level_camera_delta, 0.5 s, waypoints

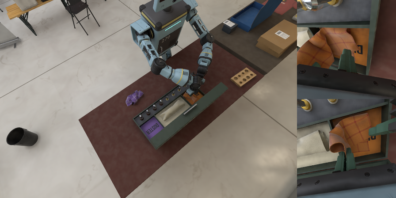R 279 1127 593, 0 100 0, 79 0 61, 3. L 332 1175 664, -20 84 -50, 92 34 21, 0. Base. Camera 2036, -8 89 45, 100 9 0

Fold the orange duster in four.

R500500500500500500497 L498519497500500500500 B500500500
